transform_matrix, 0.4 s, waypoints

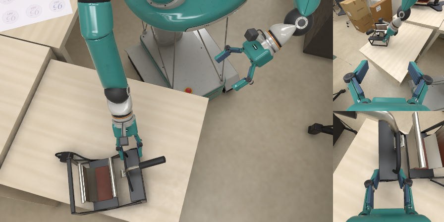R 504 -524 78, 57 -20 -80, -33 -94 0, 45. L 485 -190 279, -3 -87 -50, -98 13 -17, 96. Camera 759 -539 1079, -30 18 -94, 50 87 0
right matrix: 0.752 -0.331 0.570 0.504 -0.263 -0.944 -0.200 -0.524 0.604 0.001 -0.797 0.078; gripper: 0.045
left matrix: -0.210 -0.977 -0.034 0.485 -0.483 0.134 -0.865 -0.190 0.850 -0.165 -0.501 0.279; gripper: 0.096

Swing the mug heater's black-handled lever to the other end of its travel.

right matrix: 0.739 -0.343 0.580 0.506 -0.272 -0.939 -0.208 -0.530 0.616 -0.004 -0.788 0.082; gripper: 0.035
left matrix: -0.211 -0.977 -0.034 0.484 -0.483 0.135 -0.865 -0.189 0.850 -0.166 -0.500 0.279
